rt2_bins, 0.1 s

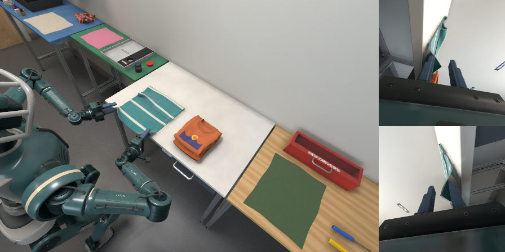R 484 -140 842, 96 27 -8, -8 0 -100, 30. L 480 132 843, 96 -28 -10, 10 0 99, 31. Base. Camera 128 -620 1690, 51 33 -80, 63 -77 9

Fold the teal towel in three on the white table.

0 128 128 126 128 128 128 208 128 128 126 128 128 128 208 128 128 128
